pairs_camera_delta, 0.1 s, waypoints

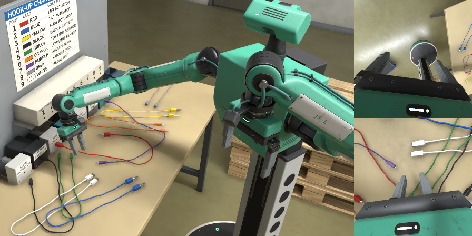R -398 130 1666, 21 90 39, -53 44 -73, 32. L 152 85 908, -8 83 56, -60 -49 63, 110. Base. Camera 1968, 8 -83 -56

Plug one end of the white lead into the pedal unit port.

R: position x=+10 y=+12 z=-9 rotation rx=+1.4 ry=-12.9 rz=-8.5 | L: position x=+0 y=+0 z=+0 rotation rx=+0.0 ry=+0.0 rz=+0.1 | base forward=+0 left=+0 turn_left=+0.0
